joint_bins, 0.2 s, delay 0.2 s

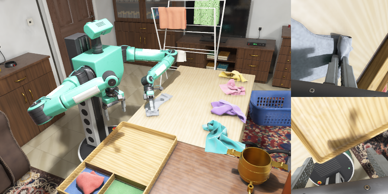R joints 103 77 -81 122 -76 106 -113, 433 -393 975, 0 0 -100, -35 -94 0, 100. L joints 84 27 -98 124 46 -55 145, 486 -67 808, 38 -55 -74, 43 -61 67, 6. Torso joints 489. Base. Camera 1082 -1212 1668, -42 75 -51, 89 45 -7

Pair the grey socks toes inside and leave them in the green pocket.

128 128 128 128 128 128 128 232 129 131 129 131 129 127 128 53 128 128 128 128
